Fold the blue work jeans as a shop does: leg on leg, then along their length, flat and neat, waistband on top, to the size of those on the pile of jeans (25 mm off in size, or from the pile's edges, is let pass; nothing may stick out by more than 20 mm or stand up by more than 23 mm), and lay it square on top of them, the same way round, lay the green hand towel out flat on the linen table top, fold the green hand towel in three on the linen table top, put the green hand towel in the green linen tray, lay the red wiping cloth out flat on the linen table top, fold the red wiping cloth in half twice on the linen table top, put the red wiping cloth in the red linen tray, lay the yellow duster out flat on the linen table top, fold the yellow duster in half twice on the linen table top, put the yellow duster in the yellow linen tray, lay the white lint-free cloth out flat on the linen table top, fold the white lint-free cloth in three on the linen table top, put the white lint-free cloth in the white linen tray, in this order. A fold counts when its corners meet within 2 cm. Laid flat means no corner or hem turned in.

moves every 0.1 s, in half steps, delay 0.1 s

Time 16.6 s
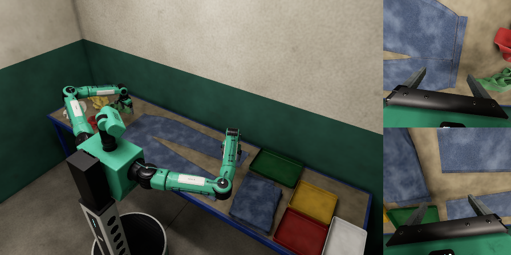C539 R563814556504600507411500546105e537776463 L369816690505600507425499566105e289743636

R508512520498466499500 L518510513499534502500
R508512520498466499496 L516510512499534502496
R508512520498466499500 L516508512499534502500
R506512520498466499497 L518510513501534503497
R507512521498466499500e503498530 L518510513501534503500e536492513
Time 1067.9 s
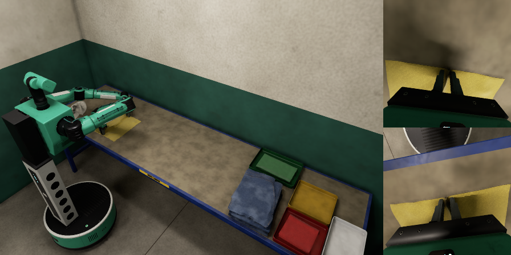C539 R309867679501600500417500556016e382768642 L351867742500600500583500444016e263792719

hold
R501504497 L496506498
R501504497499502498497 L496506498500500500497
R501504497499500498497
R499504498500500500497 L498504497
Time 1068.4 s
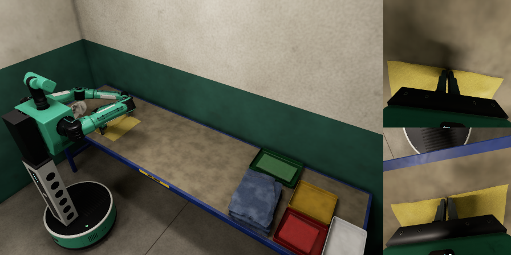C539 R309867679501600500417501556007e382768642 L351867742500600500583500444006e263792719

hold
R501504497 L498504497500500500495
L496506498
hold
L497504499
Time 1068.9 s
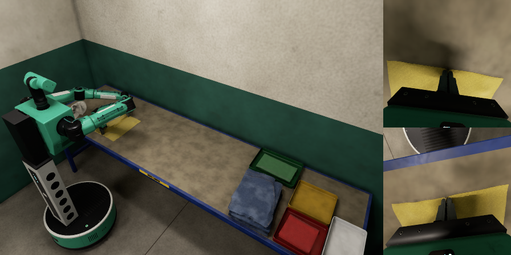C539 R309867679500600500417500556003e382769642 L351867742500600500583500444002e263792719

hold
hold
L496506498
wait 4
L497504499
hold
hold
L496506498
hold
hold
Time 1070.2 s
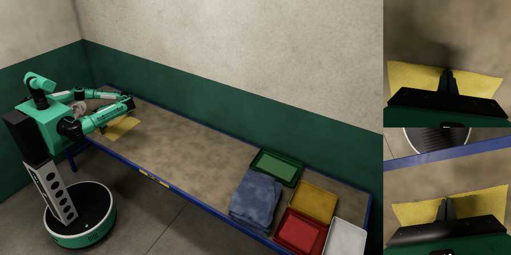C539 R309867679500600500417500556003e382769642 L351867742500600500583500444002e263792719

hold
hold
L497504499
hold
hold
L496506498
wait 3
L496504498
hold
L497506499
hold
hold
L496504498
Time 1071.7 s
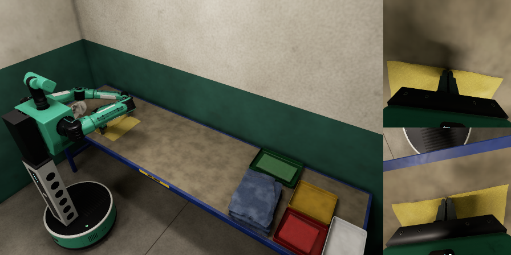C539 R309867679500600500417500556003e382769642 L351867742500600500583500444002e263792719

hold
L497506499
hold
hold
L497504499
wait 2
L496506498
hold
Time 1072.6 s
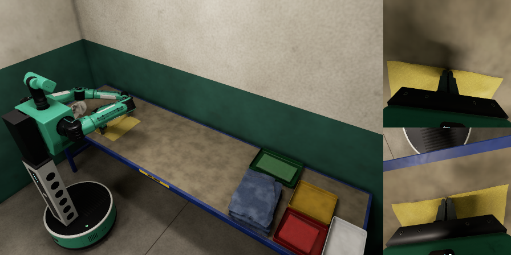C539 R309867679500600500417500556003e382769642 L351867742500600500583500444002e263792719

hold
L497504499
hold
L497506499
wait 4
L496504498
hold
L497506499
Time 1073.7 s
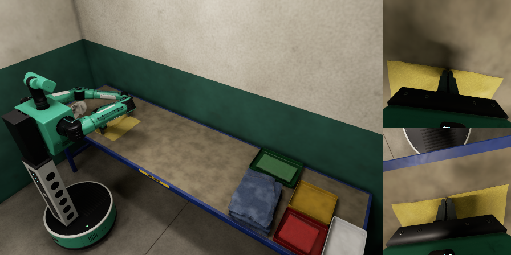C539 R309867679500600500417500556003e382769642 L351867742500600500583500444002e263792719

hold
hold
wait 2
R499492498 L497492499
R500478500 L497478499
R497462499498500501500 L497460499
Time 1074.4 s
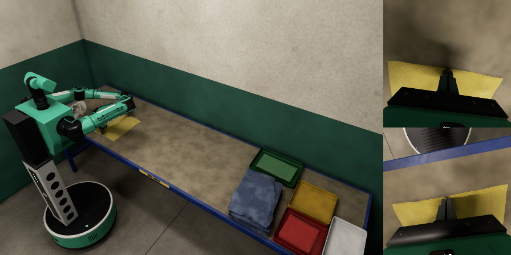C539 R309866679500600500417500556003e382768642 L351866742500600500583500444002e263792719

R494450499498502501500 L497448499
R493446500 L493446500501502502500
R489448502501500502500 L488450500502502503500
R486452504502500503500 L486450504502500503500
R484452505502500503500e499474498 L484450505502500503500
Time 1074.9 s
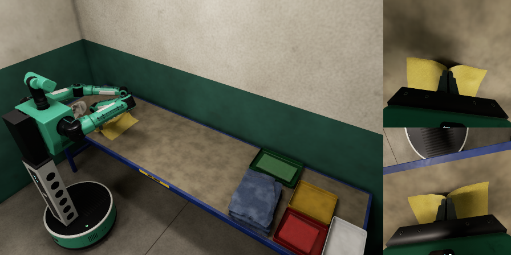C539 R307853679499600500418499557003e383762641 L350854743499600501582502443002e260786722

R482452505502500503500e496472501 L483450504502500503500
R479452504502500503500 L481452503502500503500
R476456504502500503500 L476454504502500503500
R473458506502500503500 L473454506502500503500
R468460507502500503500 L469458504502500503500
